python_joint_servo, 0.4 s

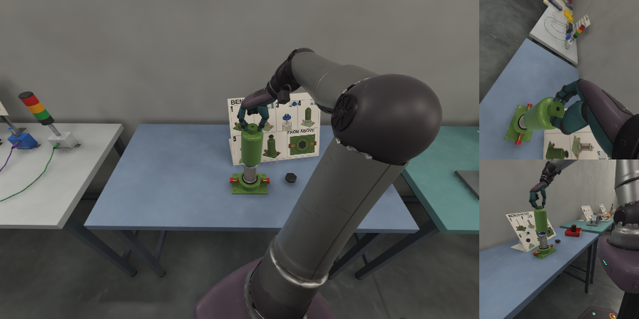R joints 68 21 39 87 25 70 -86, 477 -178 312, 0 0 -100, 68 73 0, 26, tips 15 25 124, 24 67 126, 6 66 125, -10 43 56, -22 41 51. Torso joints 716. Base. Camera 12 115 742, 60 -32 -73, -47 -88 0
arm.servo_j([1.182, 0.358, 0.681, 1.523, 0.437, 1.228, -1.494])
arm.gripper.move(0.026)
arm.move_thumb(0.015, 0.025, 0.124)
arm.move_index(0.024, 0.067, 0.126)
arm.move_middle(0.006, 0.066, 0.125)
arm.move_ring(-0.010, 0.043, 0.056)
arm.move_little(-0.022, 0.041, 0.051)
torso.move(0.716)
base.move(0.000, 0.000, 0.000)

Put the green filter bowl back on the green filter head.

arm.servo_j([1.178, 0.399, 0.673, 1.608, 0.436, 1.123, -1.552])
arm.gripper.move(0.011)
arm.move_thumb(0.019, 0.061, 0.110)
arm.move_index(0.021, 0.046, 0.118)
arm.move_middle(0.005, 0.049, 0.118)
arm.move_little(-0.021, 0.041, 0.051)
